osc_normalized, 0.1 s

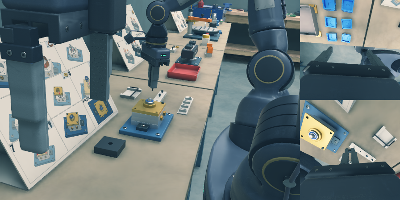R 395 -282 93, 0 0 -100, 66 -76 0, 7. L 303 385 283, 0 0 -100, 0 -100 0, 110. Base. Camera 167 624 402, 23 -90 -36, -96 -27 7

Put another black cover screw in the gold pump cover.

[0.004, 0.140, 0.022, 0.016, 0.001, 0.075, 0.99, 0.000, 0.000, 0.000, 0.000, 0.000, 0.000, -1.00, 0.000, 0.000, 0.000]
